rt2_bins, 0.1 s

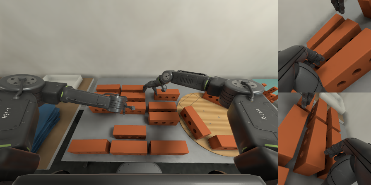R 584 -81 140, 0 1 -100, 37 93 1, 81, tips 13 -11 103, 18 87 105, 3 90 105, -11 90 102, -23 88 86. L 463 93 137, 0 1 -100, -100 2 0, 81, tips 12 11 103, 18 -89 104, 3 -90 105, -11 -90 102, -23 -88 86. Base. Head 0 49. Camera 133 -1 659, 66 0 -75, 0 -100 0

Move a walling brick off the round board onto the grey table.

0 128 128 128 128 128 128 0 128 128 128 128 128 128 128 128 128 128 128 128 128 128 128 128 128 128 128 128 128 0 128 128 128 128 128 128 128 128 128 128 128 128 128 128 128 128 128 128 128 128
